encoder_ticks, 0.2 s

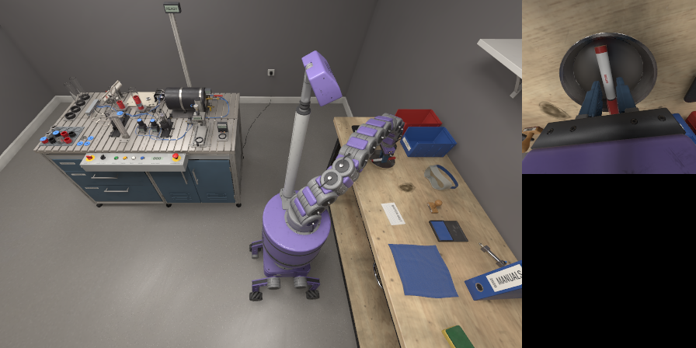R joints -19 17 -14 13 10 22 43, 572 381 44, 18 -1 -98, 4 100 -1, 28. Torso joints 32. Base. Camera -200 -539 1094, 2 61 -79, 100 -3 1
1831,2246,1884,2190,2162,2301,2532,28,32,0,0,2048

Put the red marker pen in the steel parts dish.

1831,2246,1884,2190,2162,2301,2532,33,32,0,0,2048
